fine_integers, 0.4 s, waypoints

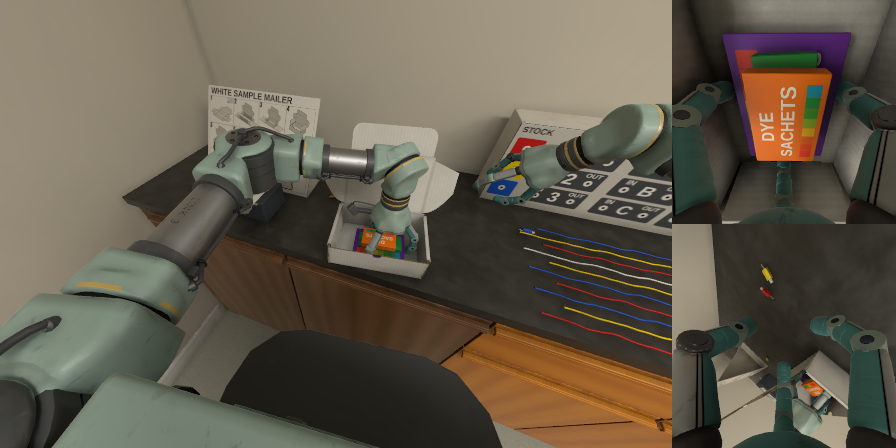R 645 -266 144, 42 44 -79, -90 16 -40, 64, tips 0 -40 147, 35 20 147, -34 20 147. L 494 -27 17, -1 0 -100, 86 51 -1, 111, tips 0 64 146, 55 -31 147, -55 -31 147. Base. Head 13 46. Camera 104 15 485, 68 15 -72, 22 -98 0
64469,-26554,14413,-17026,18133,391,6362,0,-3992,14686,3471,1966,14692,-3432,1978,14710,49448,-2665,1706,-15589,-27244,101,11060,0,6358,14648,5483,-3139,14674,-5482,-3131,14681,0,0,0,2188,7992

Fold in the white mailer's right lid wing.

64001,-21893,14400,-17107,18008,268,6318,0,-4028,14681,3451,1945,14690,-3402,1999,14705,49439,-2608,1072,-15608,-27278,-13,11305,0,6355,14653,5550,-3220,14755,-5609,-3220,14638,2,-6,-2,2182,7992
